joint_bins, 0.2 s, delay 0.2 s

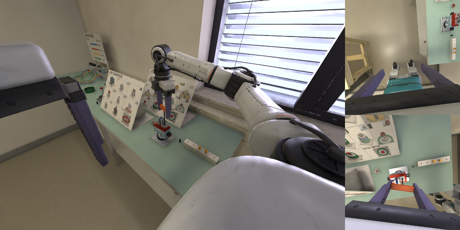R joints 88 62 -73 79 -94 104 126, 497 -445 193, 0 0 -100, -94 34 0, 71. L joints 124 9 -80 95 -54 100 -87, 304 -25 363, 0 0 -100, 0 -100 0, 128. Torso joints 405. Base. Head -50 35. Camera 126 -67 542, 53 -63 -57, -77 -64 0

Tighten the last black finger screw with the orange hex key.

129 128 130 129 128 130 164 122 128 128 128 128 128 128 128 255 128 128 128 128 128 128
